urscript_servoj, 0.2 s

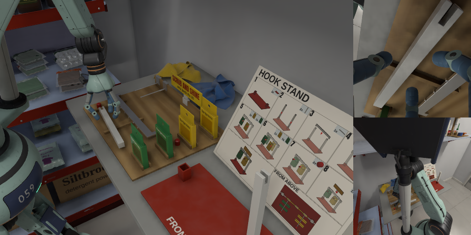R joints -70 33 123 -34 33 60, 151 345 56, 13 -16 -98, 76 65 0, 56, tips 0 -36 147, 31 18 147, -31 18 147. Torso joints 280. Base. Camera 641 -471 672, -23 78 -58, 97 25 -4
servoj([-1.2143, 0.5711, 2.1458, -0.5944, 0.5681, 1.0424])
rq_move(154)
set_thumb([0.000, -0.036, 0.147])
set_index([0.031, 0.018, 0.147])
set_middle([-0.031, 0.018, 0.147])
set_torso([0.280])
set_base([0.000, 0.000, 0.0000])

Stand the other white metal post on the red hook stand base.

servoj([-1.2035, 0.6066, 2.1515, -0.6408, 0.5288, 1.0834])
set_index([0.032, 0.018, 0.146])
